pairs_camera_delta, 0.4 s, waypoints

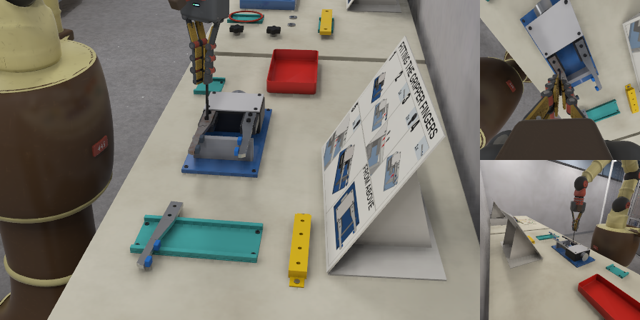R -74 -179 1339, -2 90 45, 81 28 -51, 4. Base. Camera 691, -1 -86 -50

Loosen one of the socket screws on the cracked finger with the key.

position x=+0 y=+2 z=+2 rotation rx=-0.4 ry=-7.0 rz=-3.6 grip=-4 | base forward=+0 left=+0 turn_left=+0.0
